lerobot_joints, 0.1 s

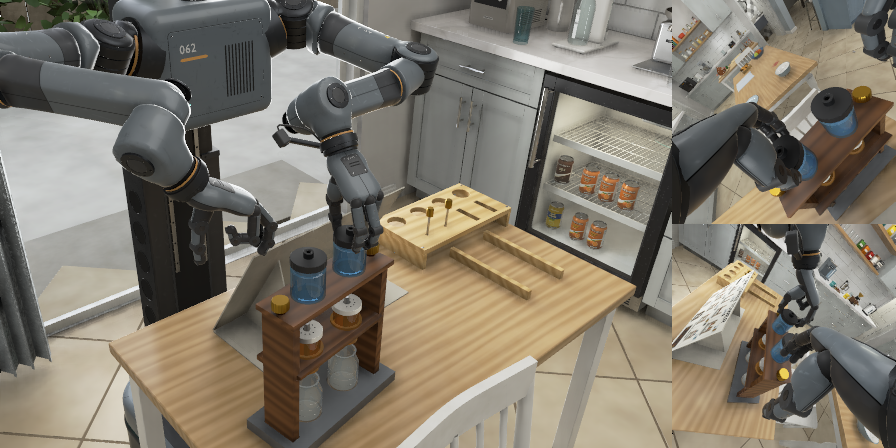R joints 70 90 -66 110 126 -59 -47, 532 -248 391, 0 0 -100, 27 96 0, 75, tips 17 1 124, 28 92 125, 6 92 125, -13 40 67. L joints 70 39 -70 112 42 -84 81, 565 -36 352, 0 0 -100, -99 11 0, 52, tips 16 -12 124, 27 -80 125, 6 -81 124, -14 -42 56. Torso joints 737. Base. Camera 1259 -703 937, -64 58 -51, 66 75 3
{"right_j1.pos": 70.1, "right_j2.pos": 90.4, "right_j3.pos": -66.0, "right_j4.pos": 110.0, "right_j5.pos": 126.5, "right_j6.pos": -58.7, "right_j7.pos": -46.9, "right_grip.pos": 78, "right_thumb_x.pos": 17.0, "right_thumb_y.pos": 0.6, "right_thumb_z.pos": 123.6, "right_index_x.pos": 27.7, "right_index_y.pos": 92.2, "right_index_z.pos": 124.5, "right_middle_x.pos": 5.6, "right_middle_y.pos": 92.4, "right_middle_z.pos": 124.9, "right_ring_x.pos": -13.1, "right_ring_y.pos": 40.4, "right_ring_z.pos": 66.6, "left_j1.pos": 69.9, "left_j2.pos": 39.2, "left_j3.pos": -70.4, "left_j4.pos": 111.8, "left_j5.pos": 41.8, "left_j6.pos": -83.6, "left_j7.pos": 80.6, "left_grip.pos": 54, "left_thumb_x.pos": 16.5, "left_thumb_y.pos": -12.1, "left_thumb_z.pos": 123.6, "left_index_x.pos": 26.6, "left_index_y.pos": -80.2, "left_index_z.pos": 124.5, "left_middle_x.pos": 5.6, "left_middle_y.pos": -81.0, "left_middle_z.pos": 124.4, "left_ring_x.pos": -13.5, "left_ring_y.pos": -42.3, "left_ring_z.pos": 56.5, "t1.pos": 736.6, "forward.pos": 0.0, "left.pos": 0.0, "turn_left.pos": 0.0}

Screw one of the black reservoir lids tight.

{"right_j1.pos": 70.1, "right_j2.pos": 90.3, "right_j3.pos": -66.0, "right_j4.pos": 109.9, "right_j5.pos": 126.4, "right_j6.pos": -58.7, "right_j7.pos": -46.9, "right_grip.pos": 78, "right_thumb_x.pos": 17.1, "right_thumb_y.pos": 0.7, "right_thumb_z.pos": 123.6, "right_index_x.pos": 27.5, "right_index_y.pos": 92.1, "right_index_z.pos": 124.4, "right_middle_x.pos": 5.6, "right_middle_y.pos": 92.2, "right_middle_z.pos": 124.9, "right_ring_x.pos": -13.3, "right_ring_y.pos": 40.6, "right_ring_z.pos": 65.9, "left_j1.pos": 68.7, "left_j2.pos": 42.2, "left_j3.pos": -69.8, "left_j4.pos": 113.1, "left_j5.pos": 43.5, "left_j6.pos": -76.0, "left_j7.pos": 70.6, "left_grip.pos": 39, "left_thumb_x.pos": 18.4, "left_thumb_y.pos": -32.0, "left_thumb_z.pos": 120.7, "left_index_x.pos": 25.7, "left_index_y.pos": -71.1, "left_index_z.pos": 123.8, "left_middle_x.pos": 5.6, "left_middle_y.pos": -70.5, "left_middle_z.pos": 122.7, "left_ring_x.pos": -13.3, "left_ring_y.pos": -41.5, "left_ring_z.pos": 56.9, "t1.pos": 736.4, "forward.pos": 0.0, "left.pos": 0.1, "turn_left.pos": 0.0}
